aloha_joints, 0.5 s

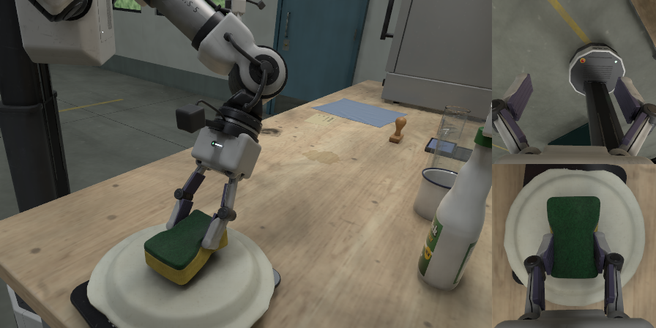R joints 134 64 72 -85 -72 129, 366 -792 79, -39 -42 -82, -74 68 0, 45. L joints 146 0 98 0 -48 0, 563 247 229, 0 0 -100, 0 -100 0, 96. Torso joints 730. Camera 347 -1163 346, 19 89 -42, 98 -17 8
[2.542, 0.004, 1.705, -0.003, -0.836, -0.001, 1.00, 2.332, 1.119, 1.262, -1.475, -1.249, 2.247, 0.47, 0.730]

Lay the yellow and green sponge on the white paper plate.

[2.543, 0.004, 1.706, -0.003, -0.836, 0.000, 1.00, 2.298, 1.112, 1.250, -1.458, -1.226, 2.252, 0.45, 0.730]
